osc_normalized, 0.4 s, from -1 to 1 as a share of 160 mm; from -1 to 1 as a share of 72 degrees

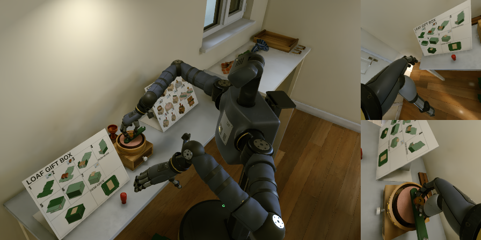R 538 -221 961, -1 0 -100, 99 15 -1, 19, tips 11 30 124, 24 62 124, 6 66 125, -9 40 59, -21 39 53. L 454 285 1138, 0 0 -100, -98 18 0, 96, tips 15 28 114, 21 -121 114, 4 -122 115, -13 -122 112, -29 -118 91. Base. Camera 546 941 1954, -18 -77 -61, -98 17 7

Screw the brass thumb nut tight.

[-0.002, 0.002, 0.001, -0.003, 0.000, -0.165, 0.92, 0.007, -0.023, 0.018, 0.006, 0.026, 0.013, 0.001, 0.007, 0.004, -0.005, 0.008, -0.013, -0.003, 0.009, -0.012, 0.000, 0.000, 0.000, 0.000, 0.000, 0.000, -1.00, 0.000, 0.000, 0.000, 0.000, 0.000, 0.000, 0.000, 0.000, 0.000, 0.000, 0.000, 0.000, 0.000, 0.000, 0.000, 0.000, 0.000, 0.000]
